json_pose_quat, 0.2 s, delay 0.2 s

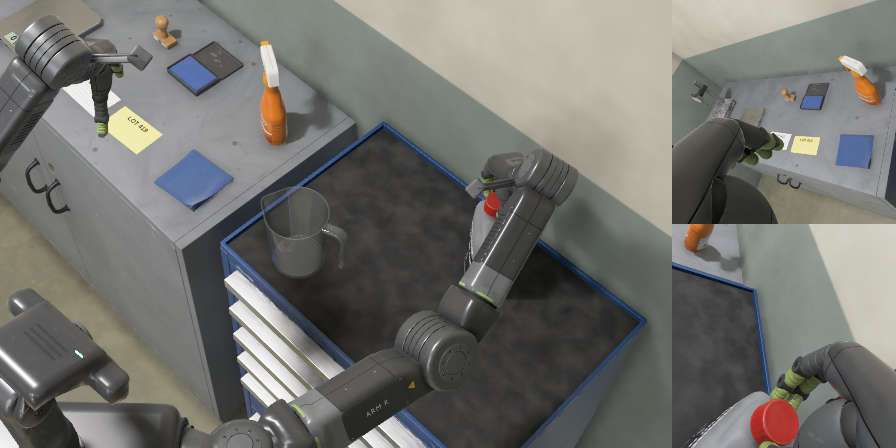R 520 -620 226, 1 0 -100, 98 21 1, 31, tips 15 22 124, 24 69 125, 6 68 125, -10 43 56, -22 42 51. L 505 -5 480, 0 0 -100, -100 0 0, 96, tips 15 12 123, 21 -106 124, 4 -106 125, -13 -107 122, -28 -104 102. Camera -429 -344 1480, 58 0 -81, 1 -100 1
{"right": {"position": [0.520, -0.620, 0.226], "rotation": [0.005, 0.630, 0.776, 0.002], "gripper": 0.031, "thumb": [0.015, 0.022, 0.124], "index": [0.024, 0.069, 0.125], "middle": [0.006, 0.068, 0.125], "ring": [-0.010, 0.043, 0.056], "little": [-0.022, 0.042, 0.051]}, "left": {"position": [0.505, -0.005, 0.480], "rotation": [0.000, 0.707, -0.707, -0.001], "gripper": 0.096, "thumb": [0.015, 0.012, 0.123], "index": [0.021, -0.106, 0.124], "middle": [0.004, -0.106, 0.125], "ring": [-0.013, -0.107, 0.122], "little": [-0.028, -0.104, 0.102]}}

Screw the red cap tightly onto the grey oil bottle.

{"right": {"position": [0.520, -0.620, 0.225], "rotation": [0.000, 0.677, 0.736, -0.003], "gripper": 0.017, "thumb": [0.019, 0.047, 0.117], "index": [0.022, 0.055, 0.121], "middle": [0.006, 0.058, 0.121], "ring": [-0.011, 0.042, 0.056], "little": [-0.021, 0.041, 0.051]}, "left": {"rotation": [0.000, 0.707, -0.707, 0.000]}}
